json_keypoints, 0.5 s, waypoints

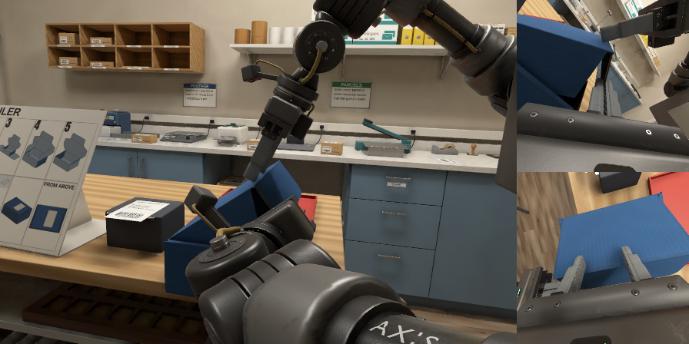R 563 12 187, 41 0 -91, 0 -100 0, 60. L 513 94 138, 0 -100 -1, -78 0 63, 2. Base. Camera 446 566 298, 20 -96 -20, -98 -21 4
{"right": {"points": [513.8, 12.3, 296.8, 563.0, 52.2, 187.3, 562.7, -27.9, 187.3]}, "left": {"points": [513.2, 213.9, 138.8, 504.2, 93.8, 144.5, 521.1, 93.9, 130.8]}, "base": [0.0, 0.0, 0.000]}

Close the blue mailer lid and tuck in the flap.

{"right": {"points": [512.1, 12.0, 294.5, 560.8, 51.8, 184.7, 560.6, -28.3, 184.8]}, "left": {"points": [515.3, 213.8, 136.9, 506.7, 93.8, 142.5, 523.3, 93.8, 131.0]}, "base": [-0.9, 0.0, 0.000]}
